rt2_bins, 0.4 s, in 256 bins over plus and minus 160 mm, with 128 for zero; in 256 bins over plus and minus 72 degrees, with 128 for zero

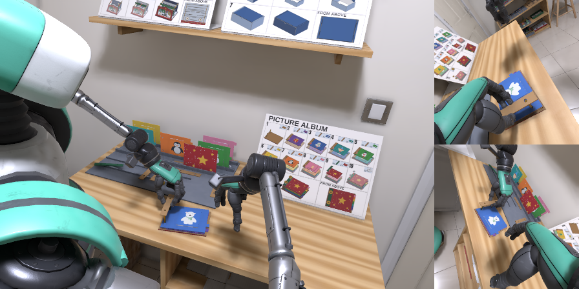R 447 16 167, -1 -2 -100, 13 99 -2, 86, tips 15 -4 124, 24 97 126, 6 97 125, -10 41 66, -21 39 60. L 382 251 63, -4 -9 -100, -80 59 -2, 15, tips 15 -30 124, 23 -60 125, 6 -61 125, -10 -43 55, -22 -41 51. Base. Camera 74 -478 679, 49 75 -45, 86 -51 8

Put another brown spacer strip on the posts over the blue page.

0 128 128 128 128 128 128 28 128 128 128 128 128 128 128 128 128 128 128 128 128 128 128 129 129 127 128 128 128 254 128 128 128 128 128 128 128 128 128 128 128 128 128 128 128 128 128 128
